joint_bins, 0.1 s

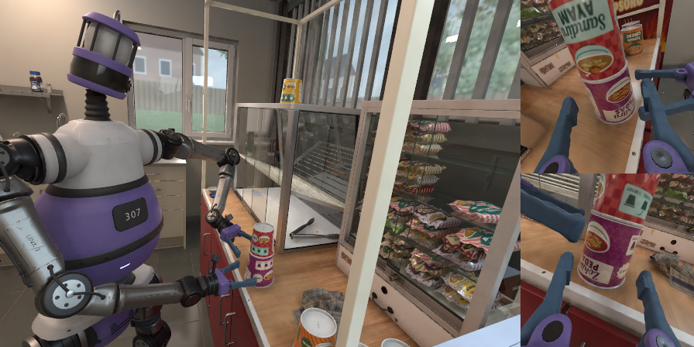R joints 32 -2 -80 58 -131 -18 -14, 459 219 849, 48 87 -6, 88 -48 0, 100. L joints 54 69 -118 117 -64 -57 -48, 426 299 900, 94 -25 -24, -26 -97 0, 100. Torso joints 328. Camera 803 -479 1427, -40 88 -25, 90 43 8

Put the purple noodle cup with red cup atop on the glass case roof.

128 128 128 128 128 128 128 255 128 128 128 127 129 128 128 255 128
